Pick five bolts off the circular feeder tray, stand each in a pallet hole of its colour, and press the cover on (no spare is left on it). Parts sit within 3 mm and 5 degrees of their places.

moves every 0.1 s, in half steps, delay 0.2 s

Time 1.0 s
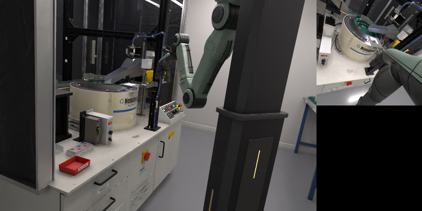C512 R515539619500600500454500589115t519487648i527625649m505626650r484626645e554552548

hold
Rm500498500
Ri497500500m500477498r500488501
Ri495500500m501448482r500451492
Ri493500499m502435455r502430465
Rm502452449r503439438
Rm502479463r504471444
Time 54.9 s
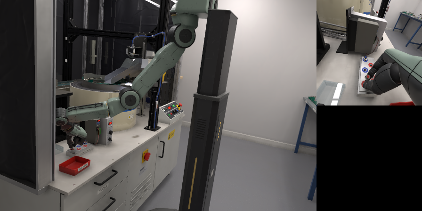C512 R397640575474593525570501572000t519545649i522567651m508553579r487550571e473561555

hold
R500504500
R500510500
R500510500
R500506500
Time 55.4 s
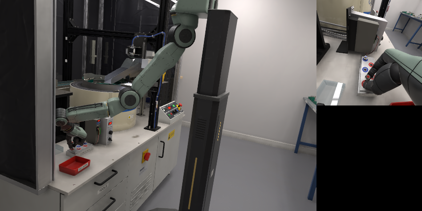C512 R397641575474593525570501572000t519545649i522567651m508553580r487550571e473561555

R500504500
hold
hold
R500500500t500504499i501495499
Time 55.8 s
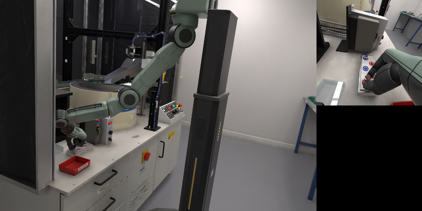C512 R397642575474593525570501572000t519545649i522567651m508553580r487550571e472560555

R500502500t500501500i500498500
Rt500499500i500500499
Ri500500499
Rt500499500i500501500
Rt500498500i500501500
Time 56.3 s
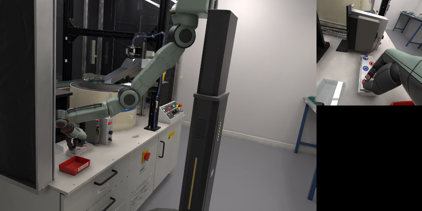C512 R397642575474593525570501572000t519544649i522568651m508553580r487550571e472560555

Rt500496500i500503500
Rt500492500i499507499m500500502r500499502
Rt500488500i499509500m500501504r500499505
Rt500489500i499506500m499501504r500499506
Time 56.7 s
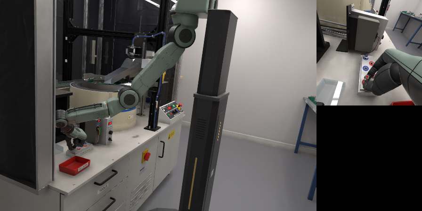C512 R397643575474593524570501572000t519543649i522569650m508553580r487550571e472560555

Rt500495500m499501504r500499505
Rt500501500r500499503
Rm500500503r500500502
Rt500503500
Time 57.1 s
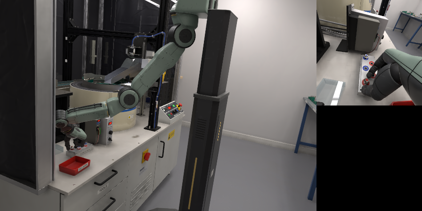C512 R397643574474593524570501572015t519532649i521577650m508554585r487549577e471560555

R500494500r500500501
R500486500m500499502
R500476500
R502466500
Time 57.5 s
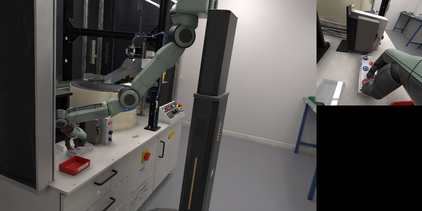C512 R397642574474593524570501572012t519535649i521577650m508554588r487548579e472561555

R496454508498498500500
R489438518496492498500
R481430539494482492500
R472430565490470488500
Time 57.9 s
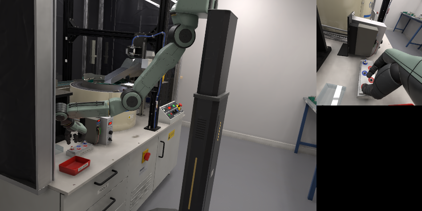C512 R396633575473594523569502573011t519535649i521577650m508553589r487548580e475563556

R465434581491464484500
R461440587495460482500
R459444588497460480500
R461444587501462478500
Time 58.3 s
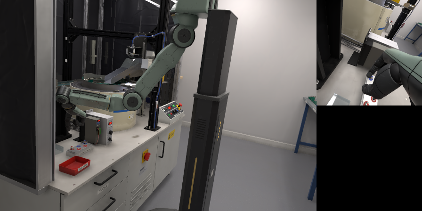C512 R390617590479597510550501587011t519535649i521577650m508553589r487548580e476565563

R465442589505462478500
R475444591505464478500
R491446592503466480500
R507446592503466480500
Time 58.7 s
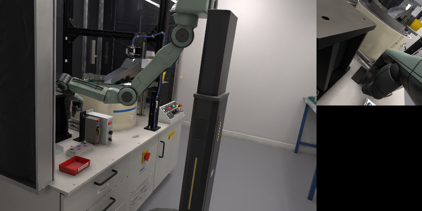C512 R383605609495600506521495598011t519535649i521577650m508553589r487548580e470561571

R521448591503468482500
R531450589503470484500
R537450585505472484500
R539450583505474484500
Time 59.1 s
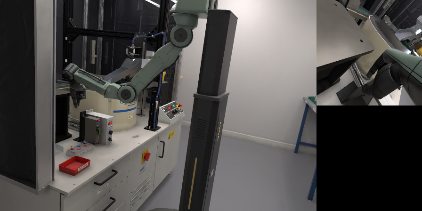C512 R386593630508599508495492600011t519535649i521577650m508553589r487548580e469559579

R541450583505476484500
R541450583505476482500
R541452583505476482500
R541454585505476484500
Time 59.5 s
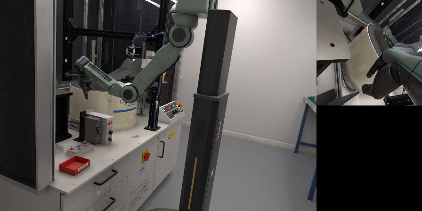C512 R396582649519597514474491596011t519535649i521577650m508553589r487548580e473561587

R543456584505474484500
R545460586505470484500
R547470586507468484500
R547486584509466484500
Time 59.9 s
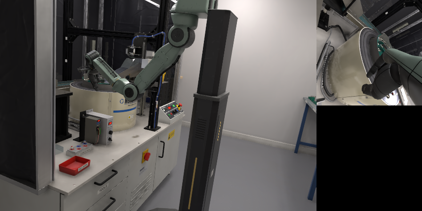C512 R406571668528594522454493588011t519535649i521577650m508553589r487548580e475560596

R539510569510472488500
R524534541506482494500
R511542518504492496500
R502536504
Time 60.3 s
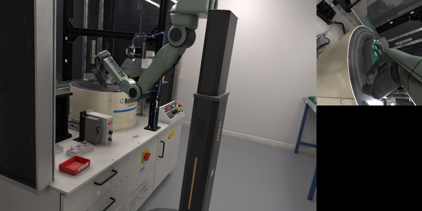C512 R415570685531589534435494575011t519535649i521577650m508553589r487548580e481561603

R500526500
R500516500
R502514500
R502514502t503499501
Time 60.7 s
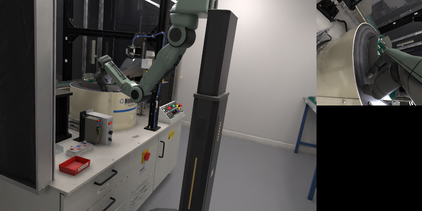C512 R416576687531588536433494574010t517536648i521577650m508553589r487548580e484563602

Rt504498501
Rt505498501
Rt506498501
R492514500
R476514497t507498501
R454514496t509499500
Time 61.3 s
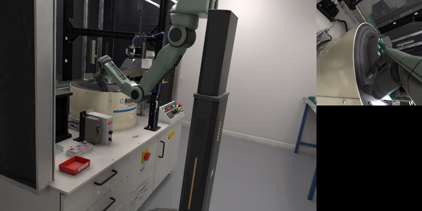C512 R416576686532588536433494574010t516536648i521577650m508553589r487548580e484563602

R434514494t510501500
R422514497t511504500
R420514503t512505500
R422514511t512507499
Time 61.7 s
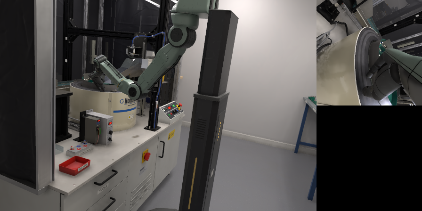C512 R407576686532588535433495574016t515530649i521577650m508553589r487548580e478559603

R425516517t512508499
R429518521t510509498
R433518526t509509499
R441520528
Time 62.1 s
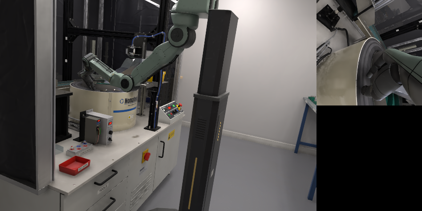C512 R390576687533588535433496574015t519531649i521577650m508553589r487548580e466548607

R453518526
R467520521
R485520515t504501500
Rt502499501
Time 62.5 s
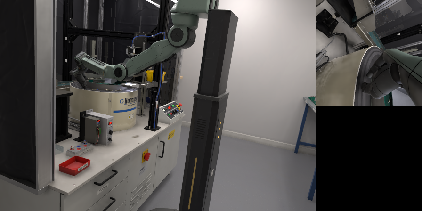C512 R376576692533588535433495574007t523539648i521577650m508553589r487548580e456534611

R502520504t501497501
Rt500496501
Rt500494501
R504514504t500493502
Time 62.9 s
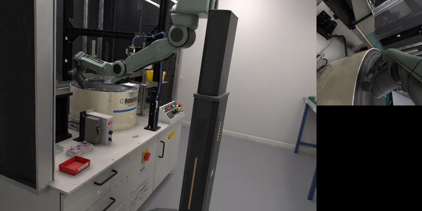C512 R374576694531588535433494574005t523541648i521577650m508553589r487548580e454531612

R504500502t500493502
R504484502500500500500t500492502
R502466500t499494501
R502450498t498499500
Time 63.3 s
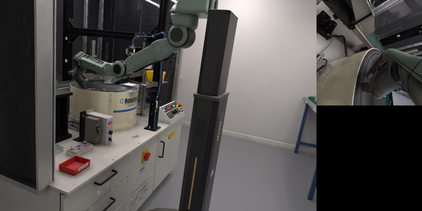C512 R374576694532588535433494574009t522537648i521577650m508553589r487548580e454531612

R506438496502502496500t498502500
R514436493506506490500t498503499
R535450481513514482500
R559468470519520471500
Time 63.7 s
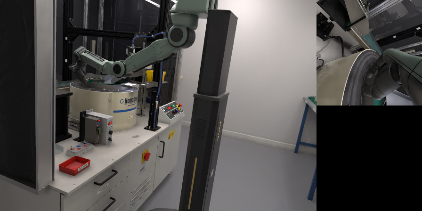C512 R375565694532588536433494574013t520533649i521577650m508553589r487548580e454530612

R573488463521524467500
R581504461521524465500
R585518463519522465500
R581526469519522467500
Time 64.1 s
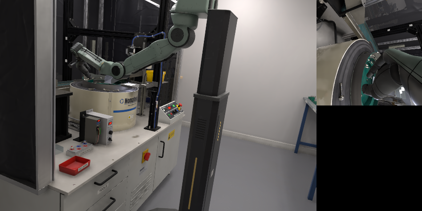C512 R387557688552576540443496582011t519535648i521577650m508553589r487548580e453534606

R580530489519520469500
R573534513517516471500
R551538538511512480500
R530540547508506488500
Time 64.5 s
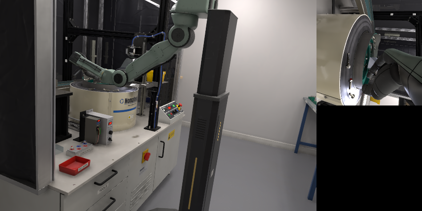C512 R407561682573555540455495589011t519535648i521577650m508553589r487548580e458543600

R515538533504502494500
R507534514
R502518502
hold
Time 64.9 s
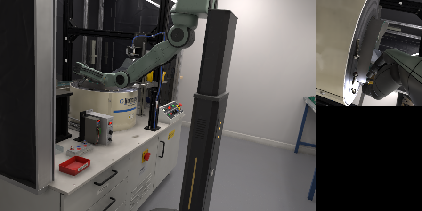C512 R415569690581544539460494591011t519535648i521577650m508553589r487548580e460544603

R500500500500500500500
hold
hold
R504502496500508500500
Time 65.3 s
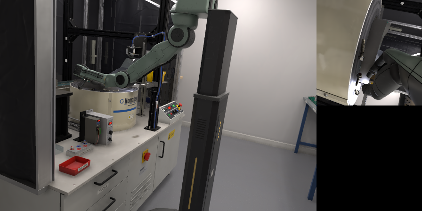C512 R415571691581544539459494591011t519535648i521577650m508553589r487548580e460544604

R508506494500516500500
R504516496500512500500
R500526500
R500524500
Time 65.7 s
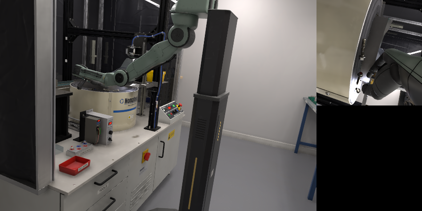C512 R416572690583544534465494594011t519535648i521577650m508553589r487548580e458541605

R500518498500500500500
R498510494
R496504492
R498502494
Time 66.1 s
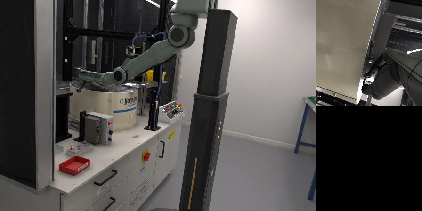C512 R416577690584543532467494594011t519535648i521577650m508553589r487548580e457539605

hold
hold
hold
R500502500i500498500
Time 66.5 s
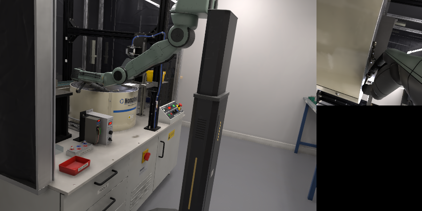C512 R416577688584544532467494594011t519535648i521577650m508553589r487548580e456539605

Rt500504500i500495500
R500502500i501494500
Ri501494500
Rt501504500i501494500
Rt501504500i501494500
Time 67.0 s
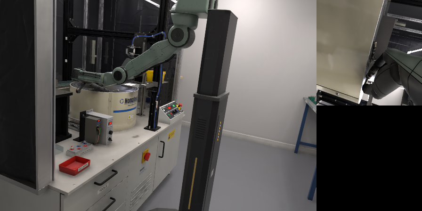C512 R416578688584544532467494594007t518538648i521573650m508553589r487548580e456539605

Rt501504500i501493499
Rt501504500i501493499
Rt501504500i501494499
Rt500501500i500497499
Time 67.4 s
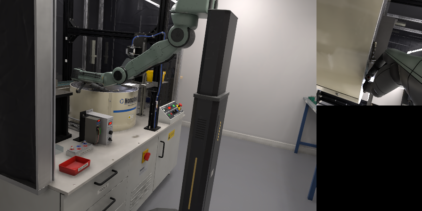C512 R416578688584544532467494594000t519542648i522568651m508553589r487548580e456539605

R500498500t501504499i501494498m500500499r500500499
R500492500t501508497i501490496m500500496r500500496
R500484500
R500474500t501505498i501495498m500500496r500500496
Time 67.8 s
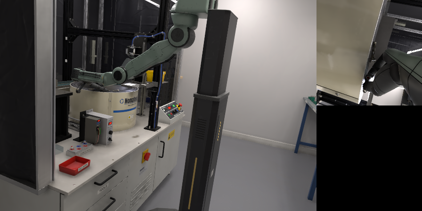C512 R416577688584544532467494594000t519542649i522566651m508553589r487548580e456539605

R500458500t501504499i501497499m500500496r500500497
R500450500m500500496r500500497
R500466498t500504499m500500497r500501497
Rt500505499i500495499m500500498
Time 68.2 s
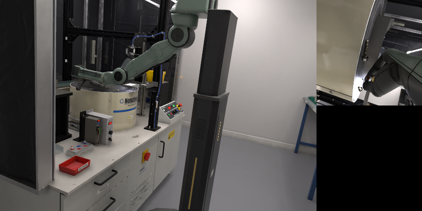C512 R416572688584544532467494594000t519543648i522565650m508553584r487548575e457540605

R500500500t500504499i500496499m500500498r500501498
Rm500500499r500501499
R500496500r500501500
R498482492502502506500
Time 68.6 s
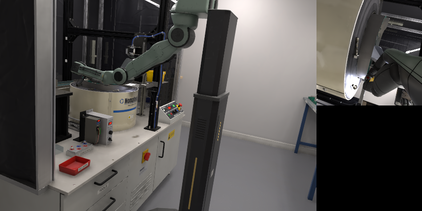C512 R416567688584544532467494594000t519543648i522565650m508553580r487549572e457540605

R491470478503504514500
R484482455503506528500
R478504435506508542500t501505499m500500501
R475524423506510546500t501506498i501495498m501500500r500500499
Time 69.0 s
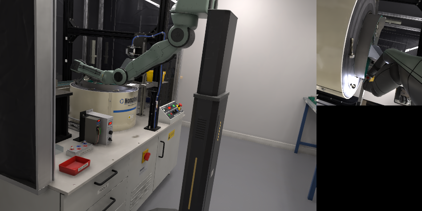C512 R415564686582548531469491595000t519543648i522565650m508553580r487550572e457541603

R475536417506510544500t501507498i501494498m500500499r500500498
R475542415506508542500t501508498i501493498m500501497r500501497
R477544413506508542500i501492497
R481542413503510540500t501509497i502490496m500501497r500501498
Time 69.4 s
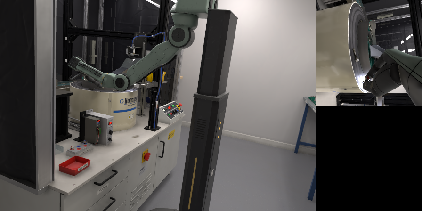C512 R408569670563571530480478595000t519543648i522565650m508553580r487550571e461549595

R485540410501510538500i502491497
R487538410499510538500
R491536410497512536500m500500499
R495534408495514536500
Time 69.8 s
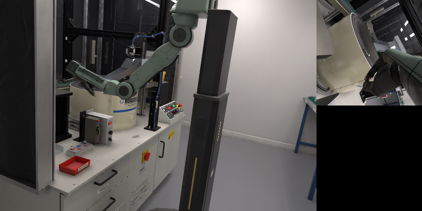C512 R403579650540587529494471595000t519543648i522565650m508554577r487551568e467557584

R497534408495516538500
R501542410495516540500
R505550412496514542500
R509560420496514546500
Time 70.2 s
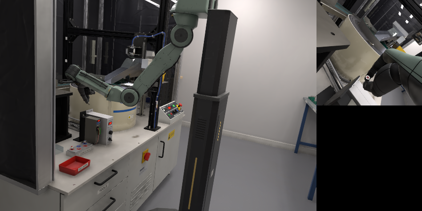C512 R400588629515596525512473596000t519543648i523565650m508554576r487551568e474563575

R513566425494516546500
R519572429491522538500
R526572435491528530500
R532574437491536520500
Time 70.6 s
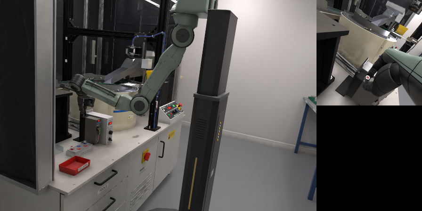C512 R400601610483596522531484594000t519543648i523565650m508554576r487551568e488571569

R536572441490538512500
R534572453492534506500
R529570469494526502500
R517556483496516500500
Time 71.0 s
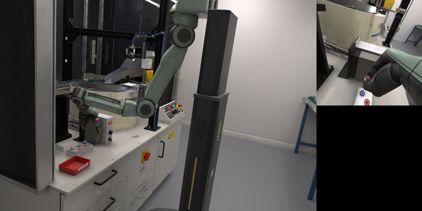C512 R407617596472593523556496583000t519543648i523565650m508554576r487551568e494574565

R508540494
R504522498498502500500
hold
R500500500t501507498i500493497
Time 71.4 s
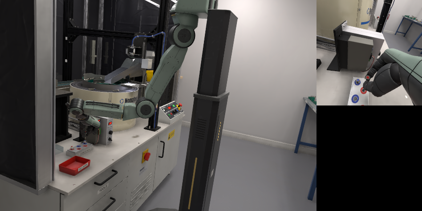C512 R411630591474593525567499575000t519543648i523565650m508554576r487551568e493573564

Rt501504499i500496499
R500504500t501503499i500497499m500499502r500499501
R502520500500498498500m500499503r500499502
R502536498m500499504r500499503
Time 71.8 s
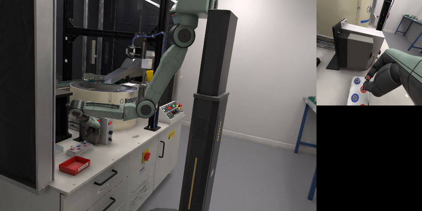C512 R411631591473593524567500574000t519543648i522565650m508554576r487551568e494573564

R502534498500498500500t501504499
R500522500500498500500t501505499i501496499
R502516500t501504499
R500512500
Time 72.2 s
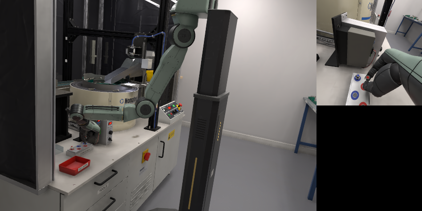C512 R411637591474593524566499575000t520543648i522565650m508553580r487550570e493573564

R500506500r500500501
R500502500
hold
hold
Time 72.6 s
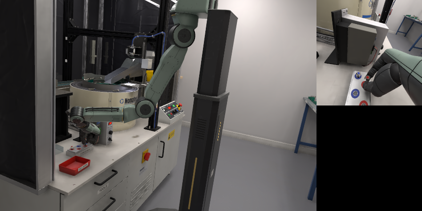C512 R411640591474594524566499575000t520543648i522565650m508553580r487550571e493573564

R500504500
R500510500
R500512500
R500510500
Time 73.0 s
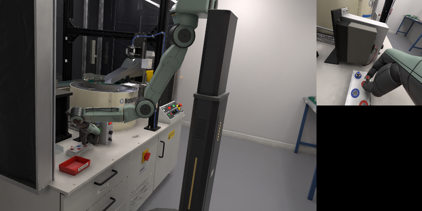C512 R412641591474594524566499575000t520543648i522565650m508553580r487550572e493573564

hold
hold
R500500500
hold
Rt500503499i500497499m500500501
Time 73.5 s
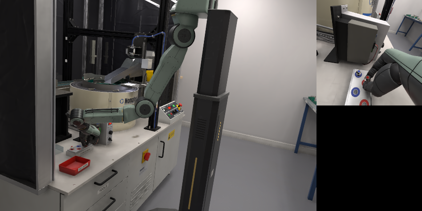C512 R412643591474594524566499575000t520543648i522565650m508553580r487550572e492573563

R500500500t500501500i500499500m500500501
R500502500t500499500i500501500m500500499
Rm500500499
Rt500499500i500501500
Rt500498500i500501500
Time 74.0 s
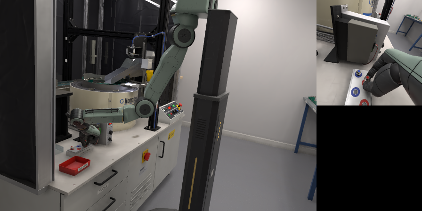C512 R412643591474594524566499575000t520542648i522566651m508553581r487550572e492573563

Rt500496500i500503500
Rt500491500i499508499m500500503r500499502
Rt500488501i499510500r500499505
Rt499488501r500499506
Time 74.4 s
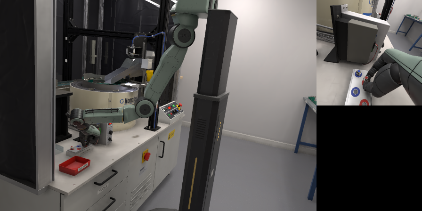C512 R412643591474594524566499575000t520541648i522568651m508553580r487550572e492573563

Rt499490501i499504500m500500503r500499505
Rr500499503
Rm500500503
Rt499497500m500500503r500500501
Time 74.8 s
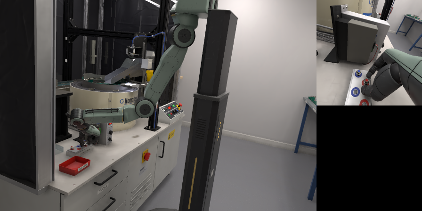C512 R412643591474594524566499575016t520530649i521577650m508553583r487549578e492573564

Rt499499500
R500492500m500500503
R500482500t499500500
R500470500t500504500m500500502
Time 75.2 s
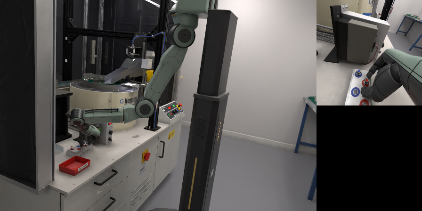C512 R412642591474594524566499575018t520528649i521578650m508553587r487548579e492573564

R498460500500498500500t500506500
R492450502492492498500
R484444505482482497500t500504500
R476446507472470497500
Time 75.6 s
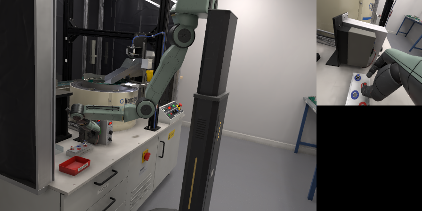C512 R411635590474594522564500577014t519532649i521578650m508553589r487548579e494574564

R474454509468462497500
R476458509468460499500
R476460505470458501500
R478462505472454505500
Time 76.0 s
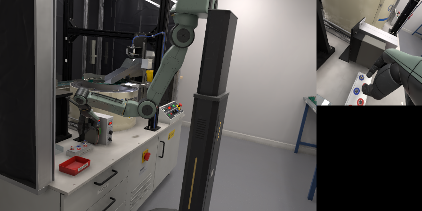C512 R406624591474596495544517588011t519535649i521578650m508553589r487548579e496575567

R480462505472452507500
R482462505474454507500
R482464505476454509500
R482466505476452509500
